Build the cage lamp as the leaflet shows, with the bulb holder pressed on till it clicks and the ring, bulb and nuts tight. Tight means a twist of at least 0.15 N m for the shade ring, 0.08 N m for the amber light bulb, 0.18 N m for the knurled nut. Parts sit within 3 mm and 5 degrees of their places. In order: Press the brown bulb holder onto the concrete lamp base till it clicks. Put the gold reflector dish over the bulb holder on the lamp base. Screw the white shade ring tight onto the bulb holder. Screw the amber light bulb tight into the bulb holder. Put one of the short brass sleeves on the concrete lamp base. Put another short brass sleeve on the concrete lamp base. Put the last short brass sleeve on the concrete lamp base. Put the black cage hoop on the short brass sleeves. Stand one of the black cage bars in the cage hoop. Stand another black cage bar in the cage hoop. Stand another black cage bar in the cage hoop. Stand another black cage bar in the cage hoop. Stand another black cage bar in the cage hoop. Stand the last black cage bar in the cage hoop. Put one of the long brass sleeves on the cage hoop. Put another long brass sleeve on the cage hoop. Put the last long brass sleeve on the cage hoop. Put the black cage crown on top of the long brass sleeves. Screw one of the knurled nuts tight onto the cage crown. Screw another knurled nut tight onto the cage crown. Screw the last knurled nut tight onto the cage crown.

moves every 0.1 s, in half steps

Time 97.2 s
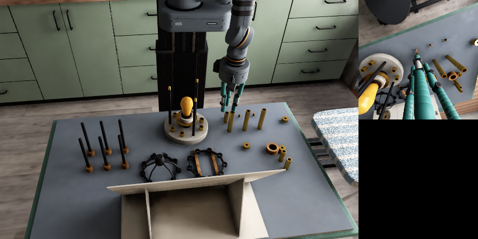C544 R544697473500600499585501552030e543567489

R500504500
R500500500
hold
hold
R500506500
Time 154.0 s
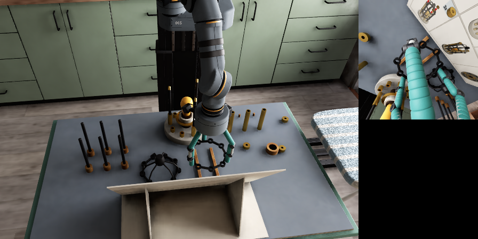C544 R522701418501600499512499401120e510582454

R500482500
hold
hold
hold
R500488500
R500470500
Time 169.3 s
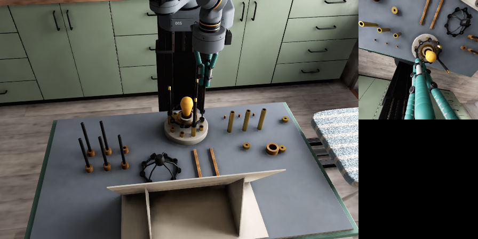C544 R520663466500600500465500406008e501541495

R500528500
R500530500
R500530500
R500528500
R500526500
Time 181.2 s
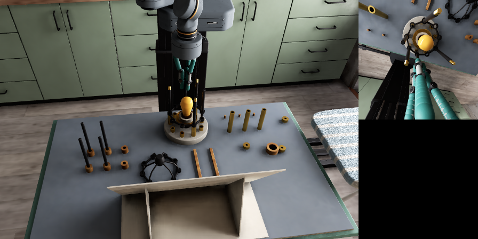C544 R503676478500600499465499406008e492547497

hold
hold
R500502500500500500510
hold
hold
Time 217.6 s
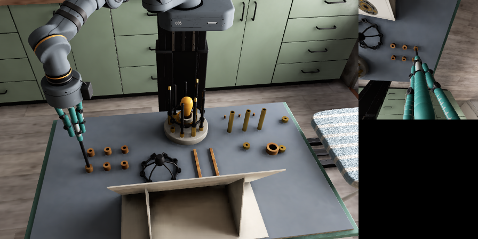C544 R421671412500600499449499414023e446585465

hold
hold
R502508500
R500520500
R500538500
R500548500
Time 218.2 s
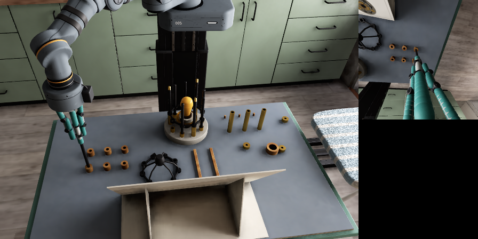C544 R422674412500600499449499414023e446587464

R500540500
R500526500
R500512500
hold
hold
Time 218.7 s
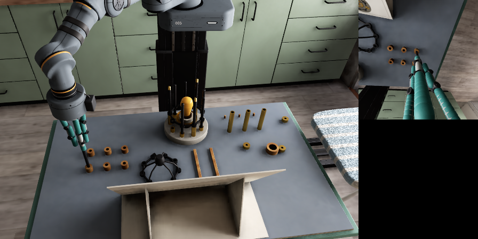C544 R422682412500600499449499414023e445590463

R498500498500500500483
hold
R500500500
hold
hold
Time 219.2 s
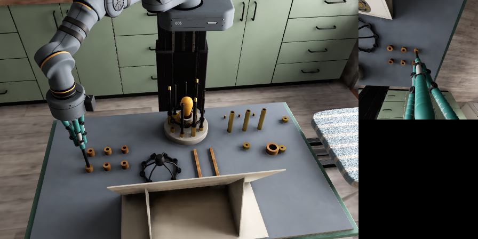C544 R422682412500600499449499414009e445590463

hold
R500500500500500500497
hold
hold
hold
hold
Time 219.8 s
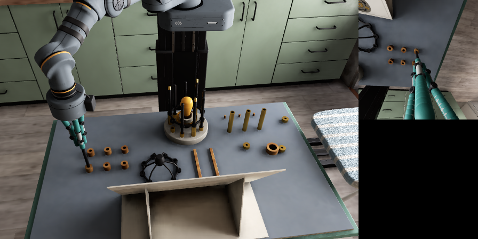C544 R422682412500600499449499414008e445590463

R500486500
R500470500
R500448500
R500436500
R500444500
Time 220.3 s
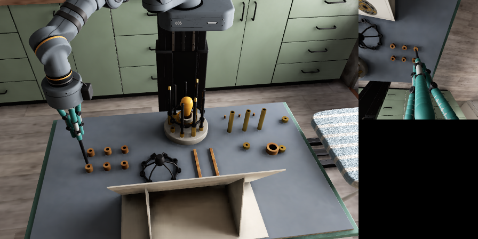C544 R421670412500600499449499414008e446585465

R500462500
R500482500
hold
hold
hold
R510498506
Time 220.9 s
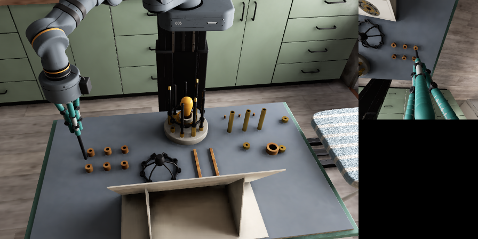C544 R421667412500600499449499414008e446583465

R524496513e506472515
R543490525
R561484535
R578480544
R585480548
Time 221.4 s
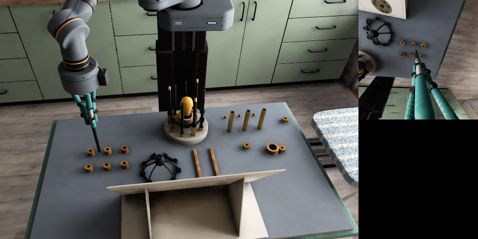C544 R434664419499600499449498414008e452568472

R585480550
R585480550
R585480550
R587480550
R587480550
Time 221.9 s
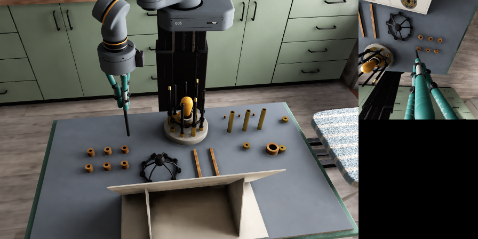C544 R458659433499600498449498414008e464553484

R585480550
R585480550e536472541
R587480548
R585482548
R583486547
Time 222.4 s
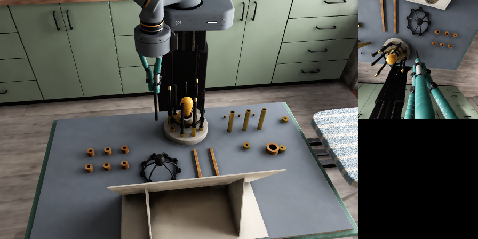C544 R481653447499600498449498414008e475544495

R568504538
R549524528
R526532515
R509528504
R502514500
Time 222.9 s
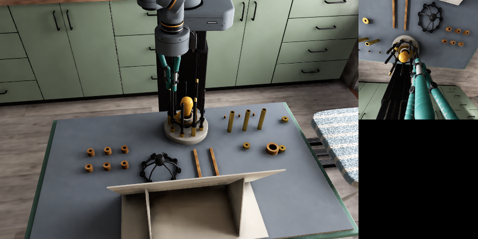C544 R492658453500600499449499414008e481544495

R500504500
hold
hold
hold
R500508500498500500500
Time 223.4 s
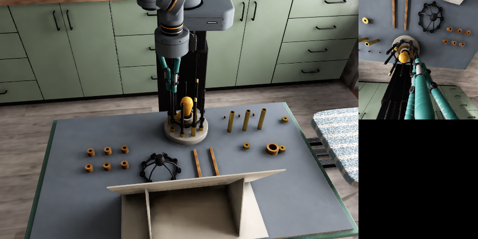C544 R492659453500600499448499414008e481544495

R500516502
R500522502498500500500
R500524500
R500528500
R500530500
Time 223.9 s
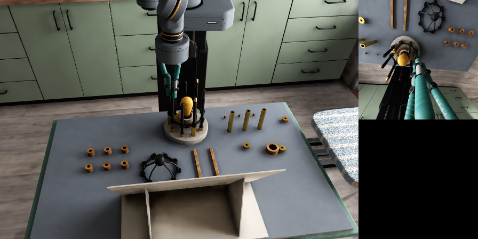C544 R492666454500600498448498414008e482547492

R500530500
R500528500
R500528500
R500528500
R500526500
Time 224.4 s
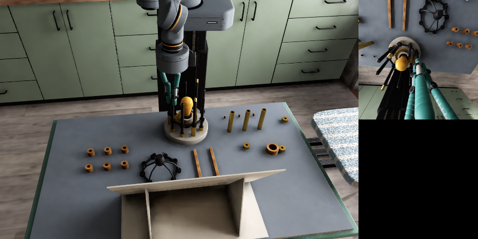C544 R492674453500600498448498414008e483551487

R500522500
R500512500
hold
hold
R500502500500500500510
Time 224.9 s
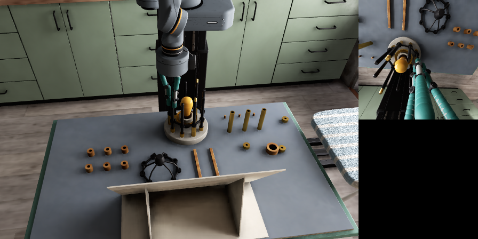C544 R492676454500600498449498414008e483552486

hold
hold
hold
hold
hold
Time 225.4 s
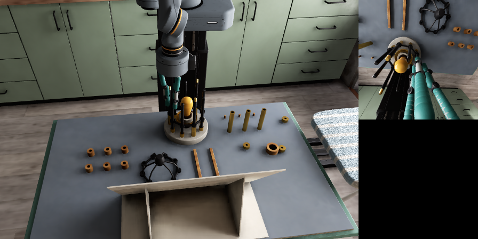C544 R492676454500600498449498414018e483553486

hold
hold
R500488500
R500472500
R500450500
R502430502
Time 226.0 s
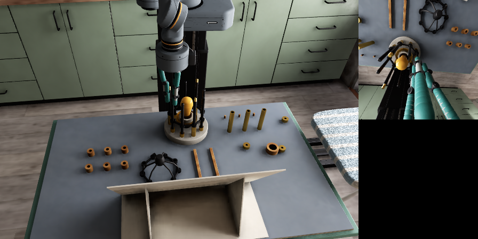C544 R492670454500600498449498414018e482549489

R516424500
R535432502500500500511
R563462506
R584494509
R597516511
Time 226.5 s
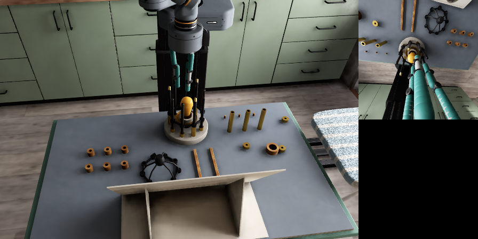C544 R504657455500600497448498414030e487543496

R599526510502500500500
R597528511
R597528511502500500500e562522484
R597528511
R595532511502500498500
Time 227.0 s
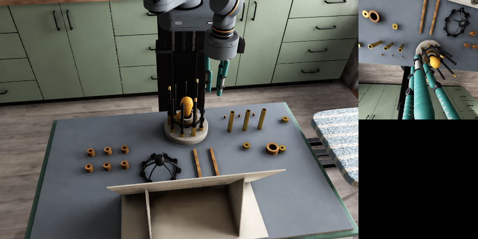C544 R531664459499600499448499414029e506548491

R584546507
R569562507
R544572504
R521572501
R506556501
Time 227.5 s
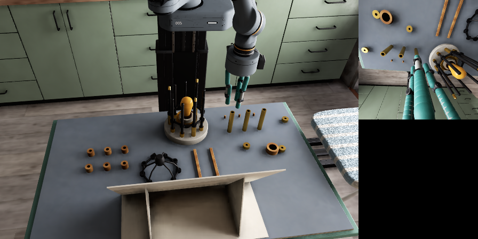C544 R547679460499600500448500414029e522559484

R500534500
R498516500
hold
hold
hold
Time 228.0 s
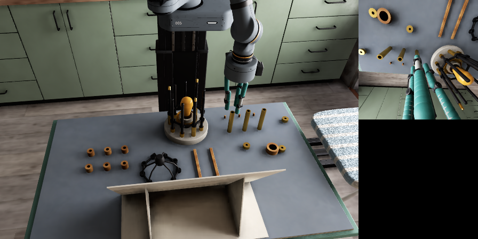C544 R547686460500600499448500414029e523562483

hold
R500508500
R500520498
R500536498
R498546500
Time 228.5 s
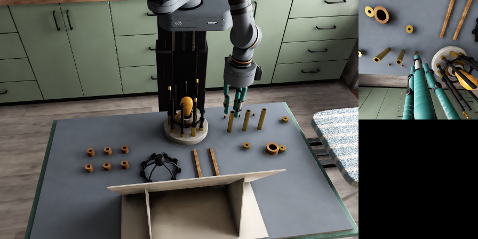C544 R547691460500600499448500414029e525565481

R500540500
R500526500
R500512500
hold
R500500500
R500500500500500500481
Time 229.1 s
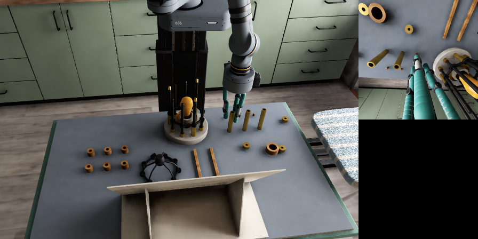C544 R547696460501600499448500414029e527570479

hold
hold
hold
hold
hold
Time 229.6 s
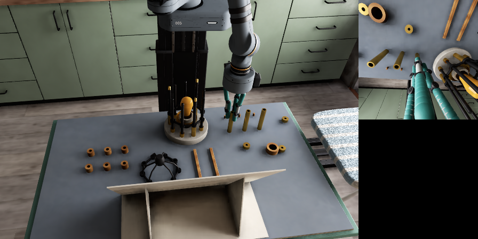C544 R547696460500600499448500414016e527570479

R500500500500500500494
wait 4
R500486500
R500470500
R500450500
R498436500
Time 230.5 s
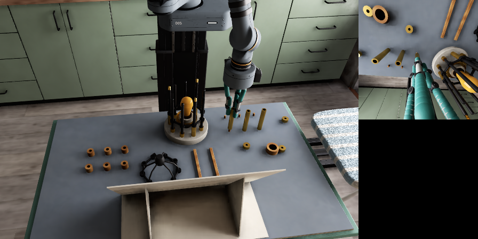C544 R547690460501600499448500414015e525565481

R500442500
R500462500
R500484500
R500496500
hold
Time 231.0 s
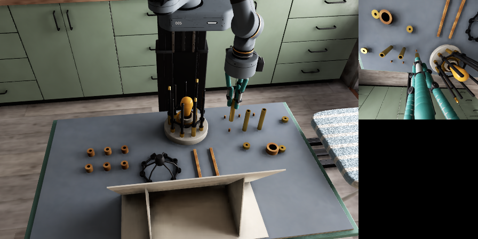C544 R547681460500600499448500414015e522559484

hold
R500488500
R500472500
R498448500500498500500
R492428502500496500500
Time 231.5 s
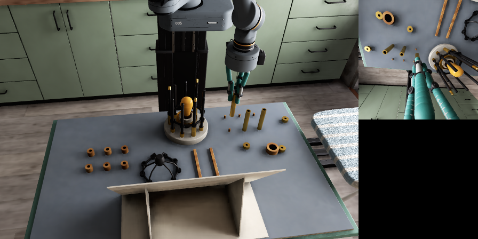C544 R546673460501600499449500414015e519555486

R478414501500492500500
R464412502500488502500
R446418504502482502500
R430428506502476502500
R417442507500472502500
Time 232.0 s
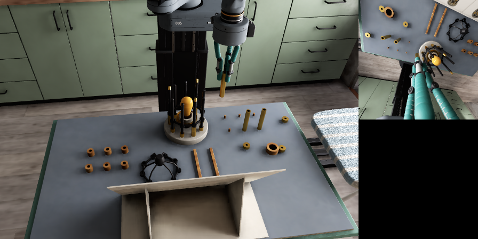C544 R535653461501600499462500408015e504543497

R411452506500470502500
R407458507502468502500
R407460507502468502500
R405460507500468502500
R405460507500468502500
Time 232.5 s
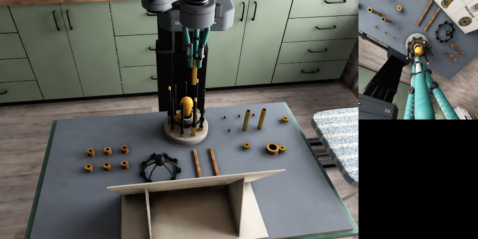C544 R508640463501600499493499400015e486537508

R409464507500468502500
R415474505500470502500
R433502503500476502500
R453530503500484500500
R476538501500492502500
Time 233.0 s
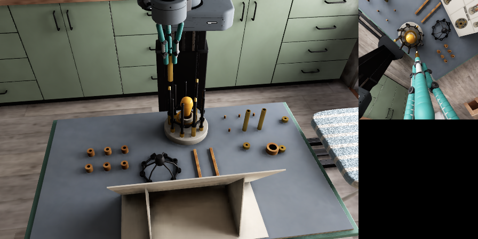C544 R489640464501600500515499401015e476536514

R492528500
R500514500
hold
hold
hold
hold
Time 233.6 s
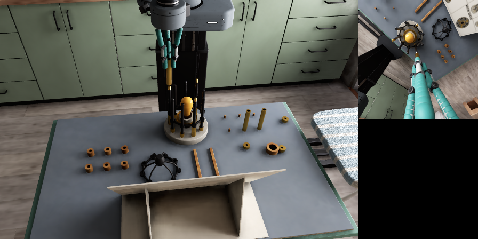C544 R489643464500600499515499401015e477536512

R500508502500500498500
R500518502
R500524502
R500528500
R500544500
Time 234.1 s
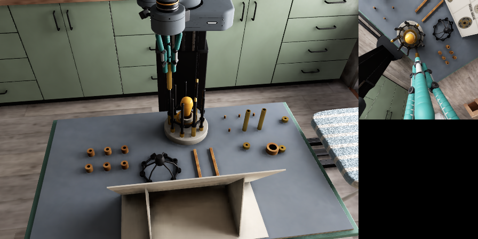C544 R489648464501600499515499401015e477537509

R500560500e503522467
R500576500
R500584500
R500580500498500498500
R500568500
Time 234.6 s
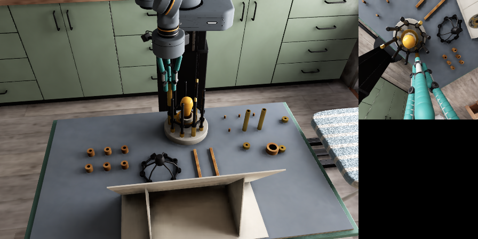C544 R489668464501600499515499401015e480545496

R500548500
R500528500
R500512500
hold
hold
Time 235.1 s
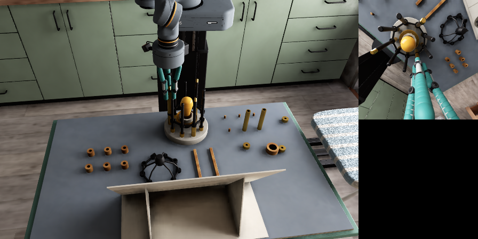C544 R489675464501600499515498401015e481550491

R500502500500500500514
R500502500500500500509
hold
hold
hold
hold
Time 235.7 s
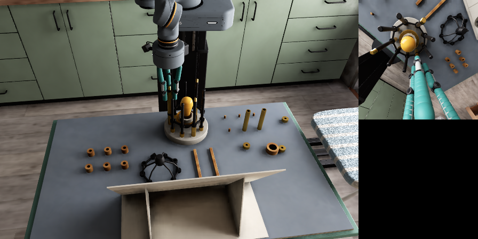C544 R489676464501600499515498401024e481550491

R500486500
R500470500
R500442500
R502420500
R508408498
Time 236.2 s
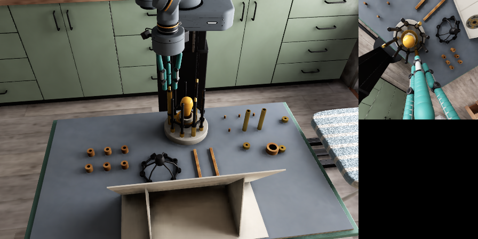C544 R489664464501600498515498401024e479543499

R520412499502500500505
R547444497
R573484496
R593518495
R600536496500500502500
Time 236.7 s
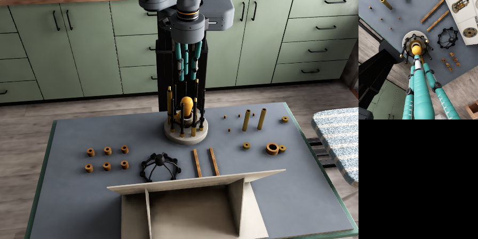C544 R507654463501600499515499401029e485539504

R602542497
R600542497
R600542497e570530467
R601542495e571534471
R600542496
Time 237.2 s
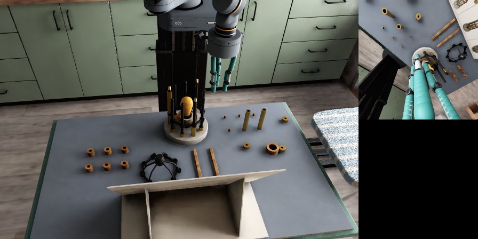C544 R534666463500600499515499401029e506547493

R601542495
R601542495
R598544496
R582552498500500498500
R561558498
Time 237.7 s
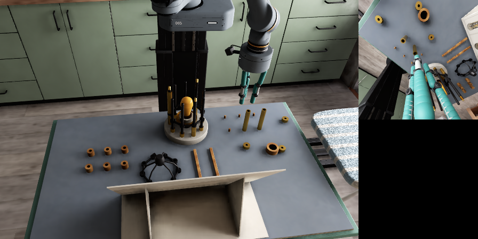C544 R559679463500600500515500401029e528558486

R532550497
R512536497
R502516498
R498504500
hold
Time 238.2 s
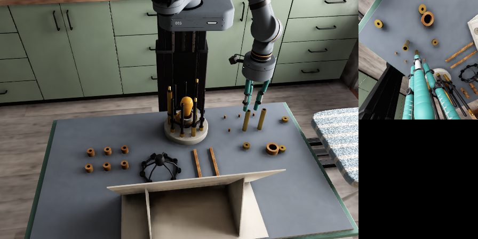C544 R562686463500600499515499401029e533565484

hold
hold
R500510498
R500520498
R500536498
R500546500
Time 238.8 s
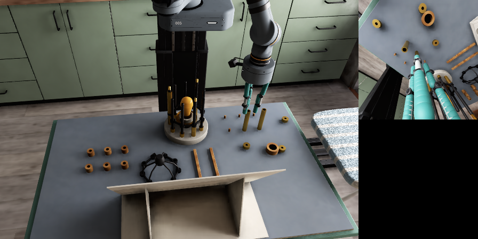C544 R562690462501600499515499401029e535568483

R498540500
R498526500
R500512500
hold
hold
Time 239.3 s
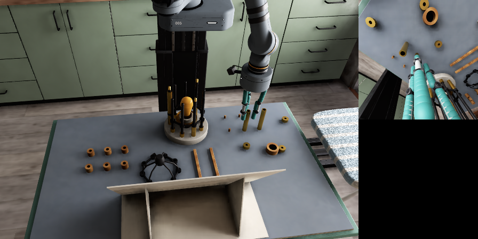C544 R562696462501600499515499401029e537572481

R500500500500500500481
hold
hold
hold
hold
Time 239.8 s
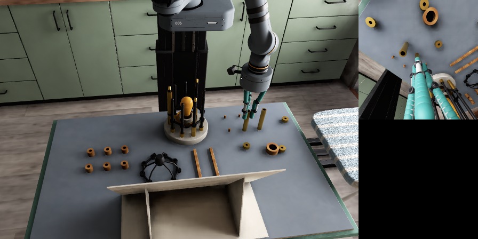C544 R562696462501600499515499401016e537572481

hold
hold
R500500500500500500494
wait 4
R500486500
R500470500
R500448500
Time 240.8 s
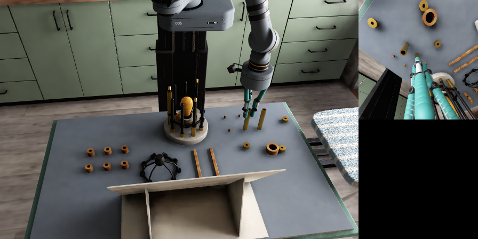C544 R562693462501600499515499401015e536570482

R500436500
R500444500
R500462500
R500482500
hold
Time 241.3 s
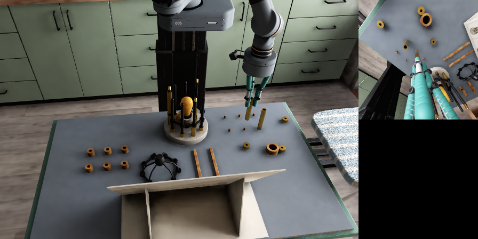C544 R562681462501600499515499401015e532561485

hold
R492492500
R481482496
R463466492
R449452485
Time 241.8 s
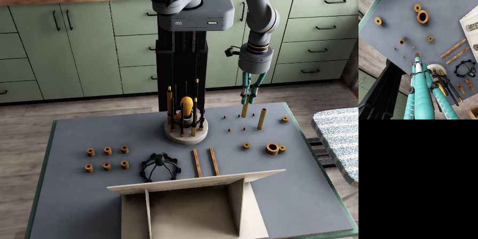C544 R556676461501600499515499401015e528558486

R437442484
R430438481
R428434482
R428434482
R428434482
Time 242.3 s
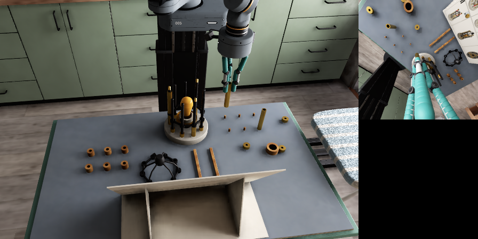C544 R539660456501600499515499401015e510547490

R428434480
R428434480
R428436482
R432438481
R438446481
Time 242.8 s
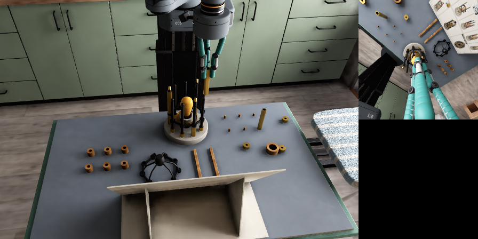C544 R518641450501600499515499401015e494540497

R449474485
R463502490
R480518494
R493520497
R500514500
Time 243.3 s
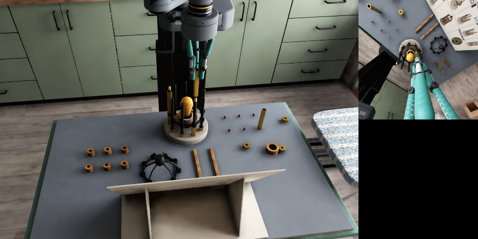C544 R511642448500600499515499401015e490540497

hold
hold
hold
hold
R500508500
R500518500498500500500
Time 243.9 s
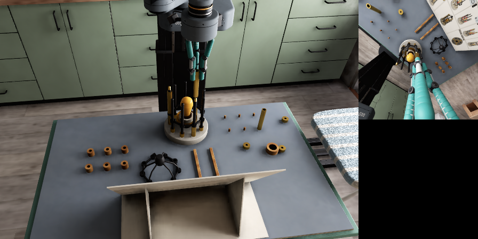C544 R511643448500600499515499401015e490541496

R502524500
R502528500
R500544502e500518484
R498560500
R498576500
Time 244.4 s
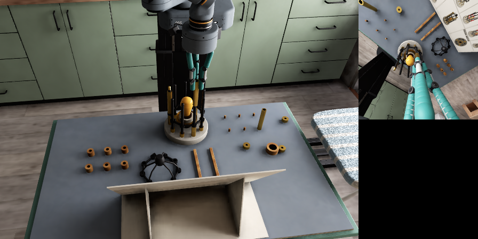C544 R511654448500600499516499401015e492545492

R500584500500500498500
R502580500
R500568500
R500548500
R500528500
